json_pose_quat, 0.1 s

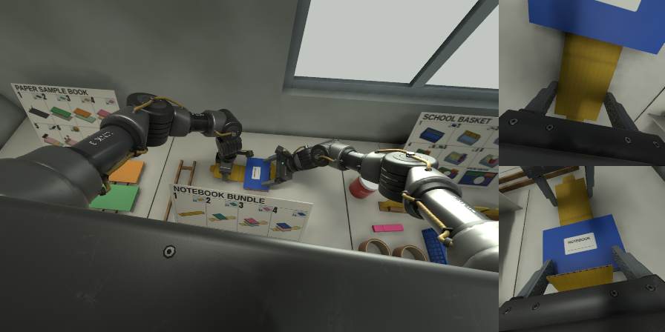R 506 -1 41, -3 71 -70, 100 4 0, 99. L 499 167 28, 0 13 -99, -100 -3 0, 79. Base. Head 9 62. Camera 114 10 823, 46 7 -88, 15 -99 0
{"right": {"position": [0.506, -0.001, 0.041], "rotation": [0.280, -0.638, -0.665, -0.269], "gripper": 0.099}, "left": {"position": [0.499, 0.167, 0.028], "rotation": [0.046, -0.716, 0.695, 0.048], "gripper": 0.079}, "base": [0.000, 0.000, 0.000], "head": [0.149, 1.081]}

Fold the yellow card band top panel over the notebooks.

{"right": {"position": [0.506, -0.001, 0.040], "rotation": [0.279, -0.638, -0.665, -0.268]}, "left": {"position": [0.499, 0.163, 0.037], "rotation": [0.068, -0.714, 0.693, 0.069], "gripper": 0.076}}
